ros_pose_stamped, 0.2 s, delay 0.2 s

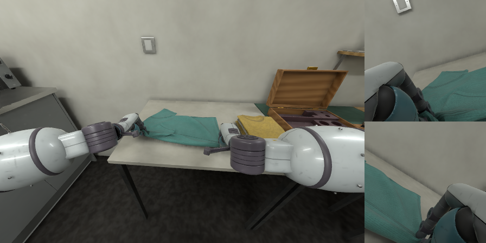R 681 -162 37, 39 -6 -92, 91 -15 40, 0, tips 21 46 154, 31 65 156, 6 63 154. L 741 233 40, 43 -21 -88, -90 -20 -40, 0, tips 19 -46 154, 30 -62 155, 4 -61 155. Base. Head 3 35. Camera 267 5 443, 82 4 -57, 5 -100 0
right_pose: {position: {x: 0.6814, y: -0.1619, z: 0.0369}, orientation: {x: 0.746, y: 0.635, z: 0.131, w: 0.154}}
right_gripper: {position: 0.0000}
right_thumb: {thumb_x: 0.0214, thumb_y: 0.0462, thumb_z: 0.1539}
right_index: {index_x: 0.0313, index_y: 0.0652, index_z: 0.1556}
right_middle: {middle_x: 0.0062, middle_y: 0.0628, middle_z: 0.1538}
left_pose: {position: {x: 0.7411, y: 0.2332, z: 0.0402}, orientation: {x: -0.736, y: 0.630, z: -0.239, w: 0.065}}
left_gripper: {position: 0.0000}
left_thumb: {thumb_x: 0.0187, thumb_y: -0.0461, thumb_z: 0.1539}
left_index: {index_x: 0.0302, index_y: -0.0622, index_z: 0.1548}
left_middle: {middle_x: 0.0035, middle_y: -0.0611, middle_z: 0.1548}
base: {forward: 0.0000, left: 0.0000, turn_left: 0.000}
head: {pan: 0.052, tilt: 0.613}

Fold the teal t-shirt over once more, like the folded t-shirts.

right_pose: {position: {x: 0.6814, y: -0.1621, z: 0.0369}, orientation: {x: 0.745, y: 0.634, z: 0.134, w: 0.157}}
right_gripper: {position: 0.0137}
right_thumb: {thumb_x: 0.0218, thumb_y: 0.0364, thumb_z: 0.1531}
right_index: {index_x: 0.0292, index_y: 0.0805, index_z: 0.1555}
right_middle: {middle_x: 0.0059, middle_y: 0.0771, middle_z: 0.1536}
left_pose: {position: {x: 0.7411, y: 0.2333, z: 0.0402}, orientation: {x: -0.736, y: 0.630, z: -0.239, w: 0.065}}
left_gripper: {position: 0.0126}
left_thumb: {thumb_x: 0.0219, thumb_y: -0.0367, thumb_z: 0.1531}
left_index: {index_x: 0.0302, index_y: -0.0791, index_z: 0.1559}
left_middle: {middle_x: 0.0054, middle_y: -0.0788, middle_z: 0.1548}
